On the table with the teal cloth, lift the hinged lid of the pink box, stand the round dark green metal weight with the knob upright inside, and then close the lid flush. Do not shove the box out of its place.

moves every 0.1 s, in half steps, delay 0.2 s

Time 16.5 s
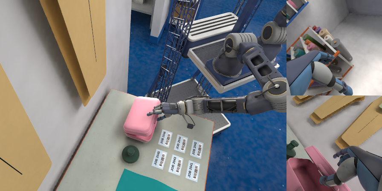C555 R530708368429570491431428491041t513503604i513575605m505537562r491534555e636639358 L697597347447485416415511552081t513510603i518411604m503411605r489410602e693571470

R473458509501500490500
R471460509501500492500
R469462511501500492500
R465466513501500492500
R463468512501500492500
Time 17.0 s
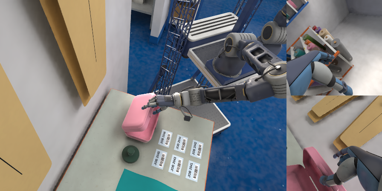C555 R523697370435575492426434490040t513503604i513575605m505537562r491534555e629624364 L697597347447485416415511552081t513510603i518411604m503411605r489410602e693571470

R460472514501500492500t500500501
R460476514501500492500
R458480514501500490500
R456482516501500490500
R456486516501500492500
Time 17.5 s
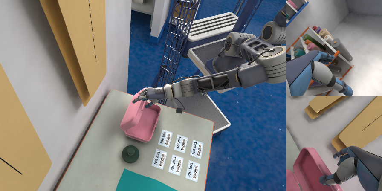C555 R511690374442581493420441490040t513503605i513575605m505537562r491534555e618614370 L697597347447485416415511552081t513510603i518411604m503411605r489410602e693571470

R456490516501500492500
R454492516501500492500
R454492518501500492500
R456496516501500492500
R458498516501500492500
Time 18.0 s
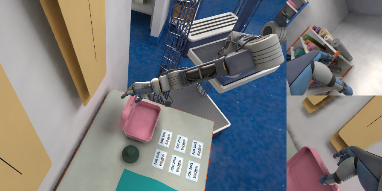C555 R499688378448585494416448489040t513503605i513575605m505537562r491534555e606609377 L697598347447485416415511552081t513510603i518411604m503411605r489410602e693571470

R479488510
R504472500
R517458496
R516452498
R510466499
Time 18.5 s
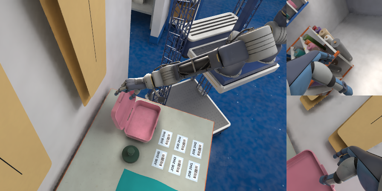C555 R496684378450587494414450489040t513503605i513575605m505537562r491534555e604605382 L697598347447485416415511552081t513510603i518411604m503411605r489410602e693571470

R504486502
hold
hold
R506516477500496498500t500502500i500496500
R513534449500492496500i500495500
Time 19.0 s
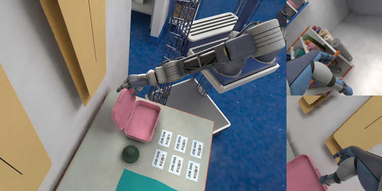C555 R498680377450587494414450488040t513503605i513575605m505537562r491534555e606602383 L697597347447485416415511551081t513510603i518411604m503411605r489410602e693571470

R519548432501488494500
R522554424501488494500t500502500i500496500
R522556418501488494500
R522558416501488494500
R522558420501488494500t500502500
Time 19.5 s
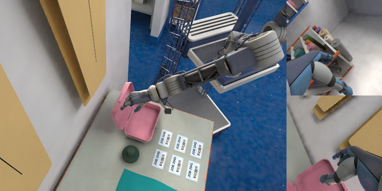C555 R503694356456589490413455479034t513506605i513569605m505537562r491534555e608611375 L697598347447485416415511552081t513510603i518411604m503411605r489410602e693571470

R522558420501486494500
R520558424501486494500t500502500
R517558429501488494500t500502500
R513550447501492494500t500502500
R507538467500494496500t500504500i500493500
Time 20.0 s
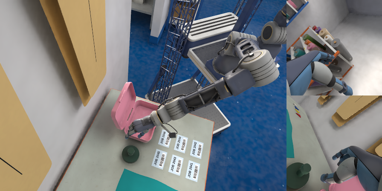C555 R509711335463592486414460468032t513508605i513569605m505537562r491534555e607624367 L697597347447485416415511552081t513510603i518411604m503411605r489410602e693571470

R504520484t500501500i499500500
Rt500507499i500492499m500500499r500500499
R500498502t500500499i500503500m500500501r501500500
Ri500503500r500499500
Rt500497500m500500501r500500501
R500502502
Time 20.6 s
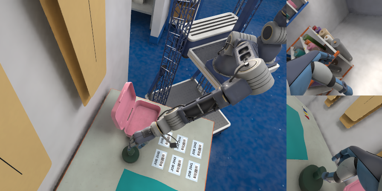C555 R510715332464592486414461466025t513513604i513565605m505537562r492534555e607629366 L697597347447485416415511551081t513510603i518411604m503411605r489410602e693571470

R492520503
R483538506
R483542506
R490540503e495544487
R496534504e501540488
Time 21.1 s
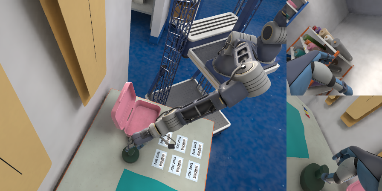C555 R507722332464592486414461466030t513510604i512568605m505537563r492534556e603634365 L697597347447485416415511552081t513510603i518411604m503411605r489410602e693571470

R498526502500500502500e499526494
R498512502e498512498
R500502502
hold
hold
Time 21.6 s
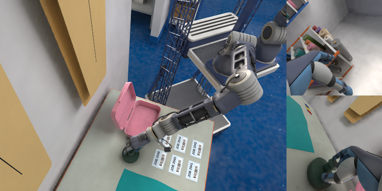C555 R506728332463592486414461467030t513510604i512568605m505537563r492534556e603641363 L697597347447485416415511552081t513510603i518411604m503411605r489410602e693571470

R500498502t500506500i500495500
hold
Rt500506500i500495500
Rt500504500i500495500
Rt500504500i500494500
Rt500504500
Rt500504500i500494500
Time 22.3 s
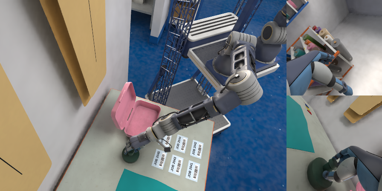C555 R506728332463592486414461467020t513517604i512562605m505537563r492534556e603641363 L697597347447485416415511552081t513510603i518411604m503411605r489410602e693571470

Rt500504500i500494500
Rt500499500i500494500
Ri501494500
Rt500509498i501492498r500500499
Rt502526492i504476490m500500498r500500498
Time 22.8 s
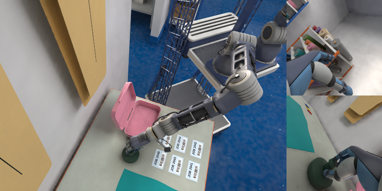C555 R506728332463592486414461467014t513519605i513554606m505536563r492534556e603641363 L697597347447485416415511552081t513510603i518411604m503411605r489410602e693571470

Rt505540481i508464477m500500497r500500497
Rt505542477i508461473
Rt505542477i507461472m500500497r500500498
Rm500500497r500500498
Rr500500498
Rt505540478m500500497r500500498
